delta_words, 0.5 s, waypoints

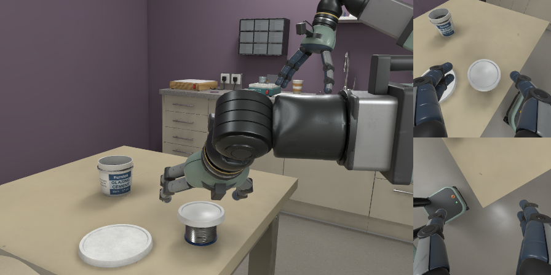R 247 71 883, -30 94 -19, -56 -1 83, 126, tips 0 -75 146, 12 74 147, -12 74 147. L 0 228 545, -17 63 76, 99 9 14, 103, tips 0 60 146, 12 -60 146, -12 -60 146. Camera 327, 1 24 97, 100 -3 0

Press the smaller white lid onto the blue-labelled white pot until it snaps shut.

R right 0 L left 3 down 38 away 23 tipaway 0 close 5t500497500i500504500m500504500
